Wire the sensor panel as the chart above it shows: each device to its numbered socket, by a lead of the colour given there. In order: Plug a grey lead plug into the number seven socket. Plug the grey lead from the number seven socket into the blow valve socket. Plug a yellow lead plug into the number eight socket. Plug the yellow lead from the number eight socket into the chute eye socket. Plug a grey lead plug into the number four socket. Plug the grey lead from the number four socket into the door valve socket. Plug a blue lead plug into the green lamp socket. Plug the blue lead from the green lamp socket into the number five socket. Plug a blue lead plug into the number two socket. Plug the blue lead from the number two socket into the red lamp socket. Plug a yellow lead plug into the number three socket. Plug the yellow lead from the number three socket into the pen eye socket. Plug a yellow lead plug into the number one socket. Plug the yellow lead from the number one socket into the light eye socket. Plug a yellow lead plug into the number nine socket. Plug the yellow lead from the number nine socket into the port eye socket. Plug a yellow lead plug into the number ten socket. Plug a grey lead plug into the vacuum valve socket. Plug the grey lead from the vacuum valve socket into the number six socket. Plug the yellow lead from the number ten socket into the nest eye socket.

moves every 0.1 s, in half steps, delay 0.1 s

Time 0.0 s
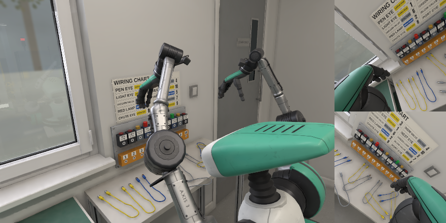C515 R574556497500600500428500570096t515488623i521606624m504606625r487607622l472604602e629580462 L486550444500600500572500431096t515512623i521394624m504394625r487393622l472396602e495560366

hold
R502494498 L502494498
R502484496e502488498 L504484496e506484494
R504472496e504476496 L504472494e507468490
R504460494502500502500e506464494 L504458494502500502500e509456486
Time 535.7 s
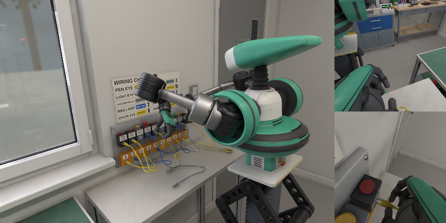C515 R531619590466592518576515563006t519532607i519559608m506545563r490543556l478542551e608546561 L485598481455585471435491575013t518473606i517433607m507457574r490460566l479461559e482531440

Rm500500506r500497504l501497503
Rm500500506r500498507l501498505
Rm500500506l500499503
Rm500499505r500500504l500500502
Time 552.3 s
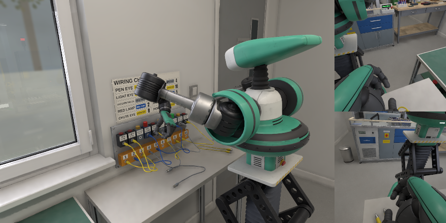C515 R590627579552584512522500402011t517528606i517566608m507543574r490540566l479539560e624554566 L485599481455585471435491575013t518473606i517433607m507457574r490460566l479461559e482531440

R516532505500530500500
R516534503500530502500
R516536503500530502500
R516538503500532500500
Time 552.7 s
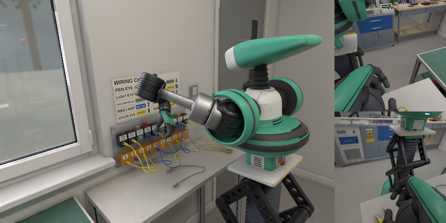C515 R593634579553585500499500400011t517528606i517566608m507543574r490540566l479539560e627559566 L485599481455585471435491575013t518473606i517433607m507457574r490460566l479461559e482531440

R514540503500532500500
R512540503500528500500
R510540503502522500500
R510542503502516500500
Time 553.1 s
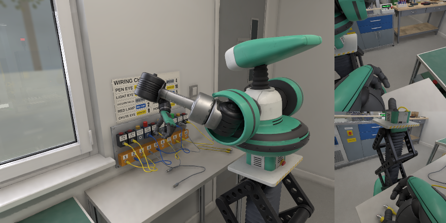C515 R596643579553584488477500403011t517528606i517566608m507543574r490540566l479539560e629564566 L485599481455585471435491575013t518473606i517433607m507457574r490460566l479461559e482531440

R508546502500512502500
R506548502500510502500
R506546502500510500500
R504540500500508500500
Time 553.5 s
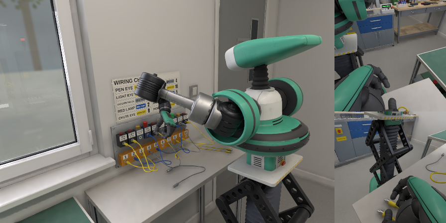C515 R598653580551584483468500405011t517528606i517566608m507543574r490540566l479539560e629569565 L485599481455585471435491575013t518473606i517433607m507457574r490460566l479461559e482531440

R502534500502506500500
R500526500502504500500
R500520500500504502500
R500514502
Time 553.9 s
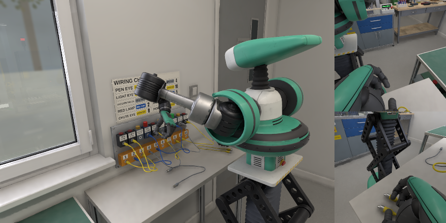C515 R598660580550584481464500407011t517528606i517566608m507543574r490540566l479539560e626574564 L485599481455585471435491575013t518473606i517433607m507457574r490460566l479461559e482531440

R502506502
hold
hold
hold
hold
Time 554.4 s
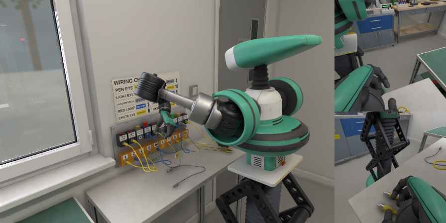C515 R598661580550585481463500407011t517528606i517566608m507543574r490540566l479539560e626576564 L485599481455585471435491575013t518473606i517433607m507457574r490460566l479461559e482531440

R500502500
R502504498
hold
R504504498
R504506500
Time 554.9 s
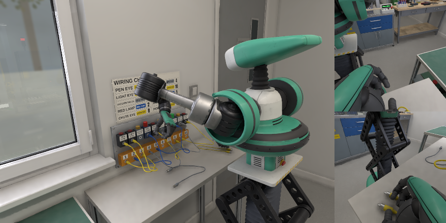C515 R598662580550585481463500407011t517528606i517566608m507543574r490540566l479539560e626576564 L485599481455585471435491575013t518473606i517433607m507457574r490460566l479461559e482531440

R506508500502502498500
R504508498
R502510500500500500500
R502510502
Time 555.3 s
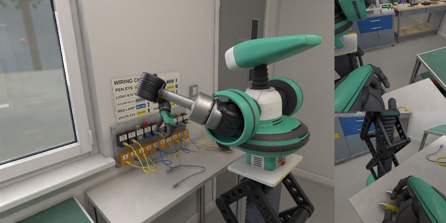C515 R599664580550584481463501407011t517528606i517566608m507543574r490540566l479539560e626577563 L485599481455585471435491575013t518473606i517433607m507457574r490460566l479461559e482531440

R502508502
R502508504
R502506506
R502506508
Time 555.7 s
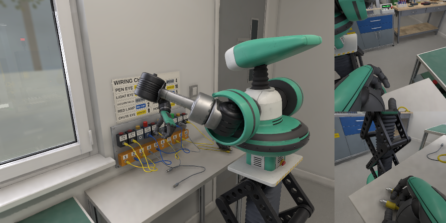C515 R600666581550584481463501407011t517528606i517566608m507543574r490540566l479539560e624579563 L485599481455585471435491575013t518473606i517433607m507457574r490460566l479461559e482531440

R502506506
R502508504
R502508506
R502508506
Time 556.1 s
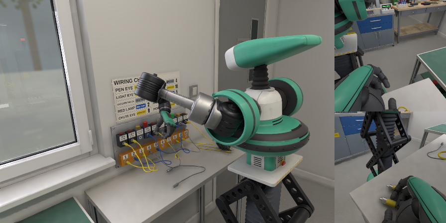C515 R600667582550584481463501407011t517528606i517566608m507543574r490540566l479539560e622581562 L485599481455585471435491575013t518473606i517433607m507457574r490460566l479461559e482531440

R502508504
R502508502
R500506500
R500504500
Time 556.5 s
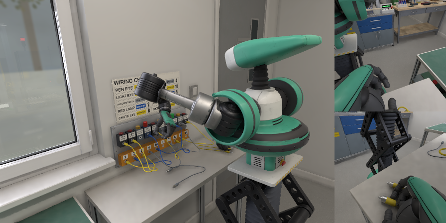C515 R600669583550584481463501407011t517528606i517566608m507543574r490540566l479539560e620583561 L485599481455585471435491575013t518473606i517433607m507457574r490460566l479461559e482531440

R500504500m499500501
R500500500m499501501
hold
hold
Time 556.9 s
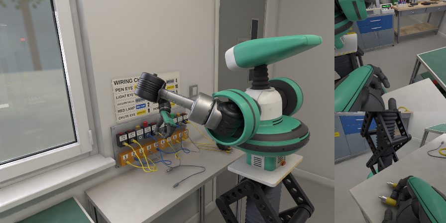C515 R600669583550585481463501407011t518528606i518566608m506543574r490540566l479539560e620583560 L485599481455585471435491575013t518473606i517433607m507457574r490460566l479461559e482531440

Rm500500501
hold
Ri500500499
Rt500505500i500495500
hold
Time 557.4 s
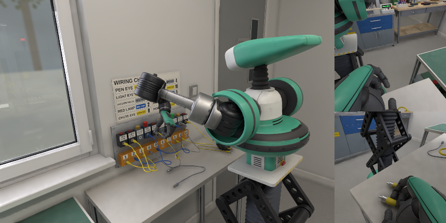C515 R600669583550585481463501407012t518528606i518566608m506544574r490540566l479539560e620583561 L485599481455585471435491575013t518473606i517433607m507457574r490460566l479461559e482531440

R498498498i500498500
Ri500502500
Rt500501500
R498500498t500501500
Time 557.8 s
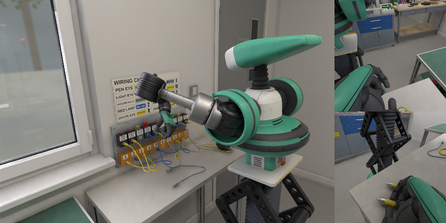C515 R600669582550585481463501407005t518533606i518564608m506543574r490540566l479539560e620583561 L485599481455585471435491575013t518473606i517433607m507457574r490460566l479461559e482531440

Rt500502500
R498500498t500503500
hold
hold
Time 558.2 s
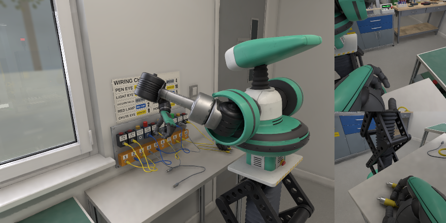C515 R600669582550585481463501407004t518535606i518565608m506544574r490540566l479539560e620583561 L485599481455585471435491575013t518473606i517433607m507457574r490460566l479461559e482531440

Rt500498500i500499500
Rt500499499i500497499m500500499l500500499
R500498498t501502498i501494498m500500497r500500497l500500497
Rt501505497i501493497l501500497
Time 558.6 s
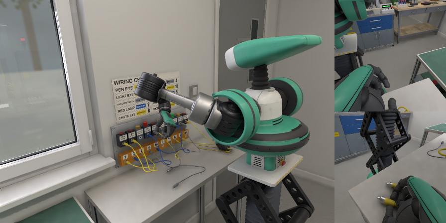C515 R600669582550585481463501407004t518535606i518564608m506544574r490540566l479539560e620583561 L485599481455585471435491575013t518473606i517433607m507457574r490460566l479461559e482531440

Ri501494497m500500497r500500497
R500500500t500505498m500500497r500500497l501501498
Rm500500497l501500498
Rm500500497r500500497l500500498
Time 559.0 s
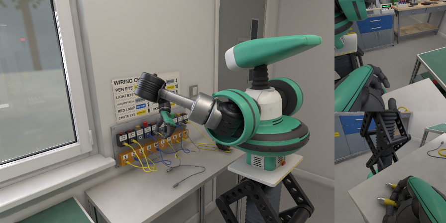C515 R600669582550585481463501407000t518537605i518561606m506544570r490540562l479539556e620583561 L485599481455585471435491575013t518473606i517433607m507457574r490460566l479461559e482531440

Ri501495498m500500497r500500497l500500498
R500496500t501506497i501493497m500500497l500500498
R500488500m500500497r500501497l500501498
R500480500t501507497i501492497m500500497l500501498
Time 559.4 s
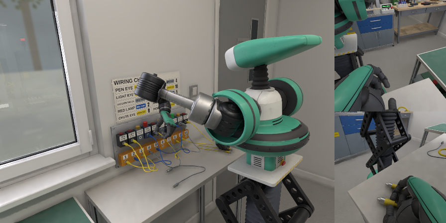C515 R600669582550584481463501407000t518537605i518561607m506544566r490540559l479540554e620582561 L485599481455585471435491575013t518473606i517433607m507457574r490460566l479461559e482531440

R500472502500498500500m500501498
R494462502500494500500r499501499l500501499
R490450499500490500500t501508496m500501499
R482442501498484500500
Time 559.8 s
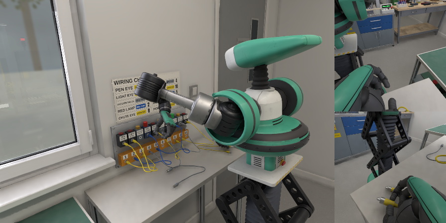C515 R599663582550585482465501406000t518537605i518560607m506544563r490541557l479541552e623578563 L485599481455585471435491575013t518473606i517433607m507457574r490460566l479461559e482531440

R478436503498480500500r500502499
R474440503498476500500
R476452505500472500500
R478462503500470500500
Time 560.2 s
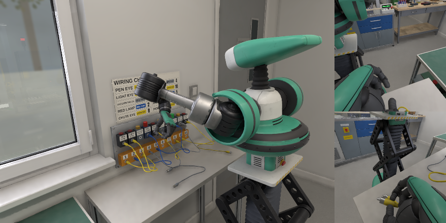C515 R595650583552585489479500402001t518537605i518560607m506545563r490543556l478541551e623570564 L485599481455585471435491575013t518473606i517433607m507457574r490460566l479461559e482531440

R482468501500470498500
R484470499500470498500
R484470497500470500500
R484472497498470500500
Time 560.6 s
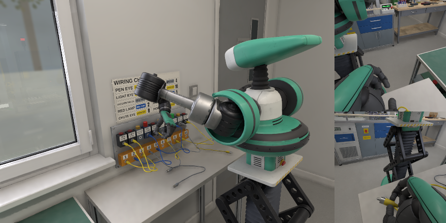C515 R591643584553585501501501400001t518537605i518560607m506545563r490543556l478541551e619566564 L485599481455585471435491575013t518473606i517433607m507457574r490460566l479461559e482531440

R486474497500470500500
R486478497500470500500
R486478499500468500500
R486480497500468498500
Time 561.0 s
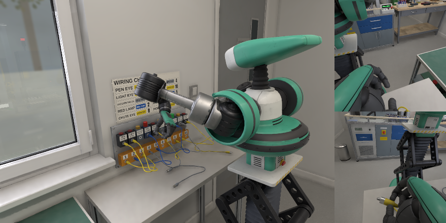C515 R587637584552585513524501403001t518537605i518560607m506545563r490543556l478541551e617562564 L485599481455585471435491575013t518473606i517433607m507457574r490460566l479461559e482531440

R488482497500470498500
R488486497500470500500
R488488499500470500500e488480497
R488490501500470500500
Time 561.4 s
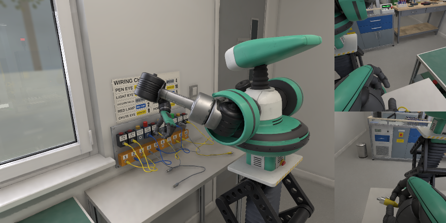C515 R584634584548584525546500411001t518537605i518560607m506545563r490543556l478541551e615559564 L485599481455585471435491575013t518473606i517433607m507457574r490460566l479461559e482531440

R486492501500470500500
R486496501500470500500
R488498503500470502500
R488500505500470504500
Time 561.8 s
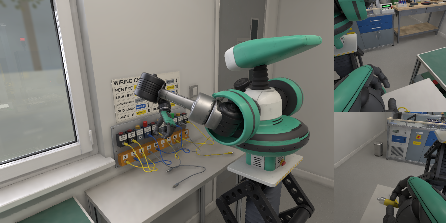C515 R581632585541584535565500424001t518537605i518560607m506545563r490543556l478541551e612556563 L485599481455585471435491575013t518473606i517433607m507457574r490460566l479461559e482531440

R488500507502470504500
R488502505502470504500
R490502505502470506500
R490502507502470506500
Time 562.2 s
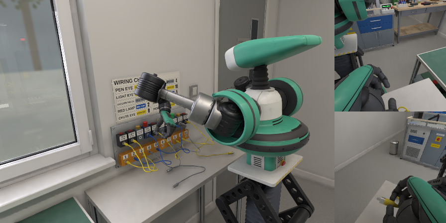C515 R578633587529585543580503440001t518537605i518560607m506545563r490543556l478541551e612554563 L485599481455585471435491575013t518473606i517433607m507457574r490460566l479461559e482531440

R488502507502470504500
R488504507502470504500
R488504507502470506500
R487504509502470506500
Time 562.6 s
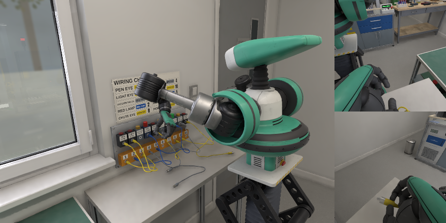C515 R575633589516586549591507460001t518537605i518560607m506545563r490543556l478541551e613552564 L485599481455585471435491575013t518473606i517433607m507457574r490460566l479461559e482531440

R487506509502468504500
R485506511500468504500
R485504511500470506500
R485506511502470506500
